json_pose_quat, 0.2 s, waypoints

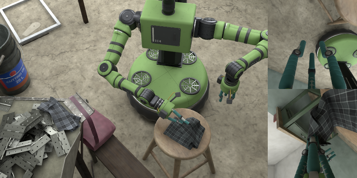R 555 177 561, 34 90 -27, -10 -25 -96, 4. L 358 353 537, 0 0 -100, 50 -87 0, 41. Camera 1305 186 1872, -56 -19 -81, -23 97 -7
{"right": {"position": [0.555, 0.177, 0.561], "rotation": [0.596, -0.783, 0.145, -0.108], "gripper": 0.004}, "left": {"position": [0.358, 0.353, 0.537], "rotation": [0.000, -0.966, -0.259, -0.001], "gripper": 0.041}}

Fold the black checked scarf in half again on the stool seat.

{"right": {"position": [0.543, 0.143, 0.532], "rotation": [0.577, -0.796, 0.148, -0.104], "gripper": 0.000}, "left": {"rotation": [0.001, -0.966, -0.259, -0.001]}}
